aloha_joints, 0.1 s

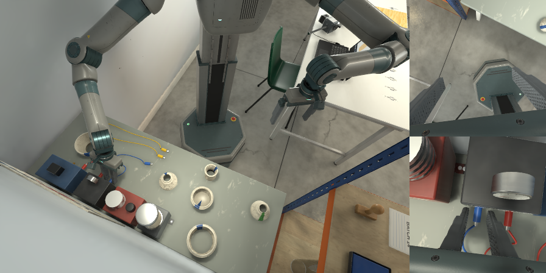R joints 20 61 -45 80 48 -53 54, 542 -619 59, 27 -18 -95, -55 -84 0, 34. L joints 74 41 -82 123 -101 95 -99, 493 169 337, 0 0 -100, 0 -100 0, 128. Torso joints 929. Base. Camera 913 -267 1034, -48 11 -87, 15 99 4
[1.297, 0.715, -1.426, 2.145, -1.765, 1.651, -1.735, 1.00, 0.344, 1.067, -0.782, 1.395, 0.839, -0.920, 0.934, 0.27, 0.929, 0.000, 0.000, 0.000]

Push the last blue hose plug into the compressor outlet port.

[1.297, 0.716, -1.426, 2.147, -1.765, 1.651, -1.734, 1.00, 0.330, 1.146, -0.770, 1.528, 0.860, -0.961, 0.947, 0.24, 0.929, 0.000, 0.000, 0.000]
